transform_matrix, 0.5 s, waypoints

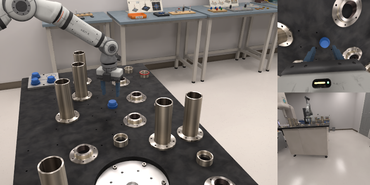R 161 -671 864, 0 1 -100, -64 -77 0, 58. Base. Camera -863 -377 1420, 81 -35 -46, -39 -92 -1
matrix: 0.771 -0.637 -0.001 0.161 -0.637 -0.771 0.007 -0.671 -0.005 -0.004 -1.000 0.864; gripper: 0.058
base: 0.000 0.000 0.000

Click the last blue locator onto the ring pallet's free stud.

matrix: 0.781 -0.624 0.001 0.159 -0.624 -0.781 0.005 -0.676 -0.002 -0.004 -1.000 0.854
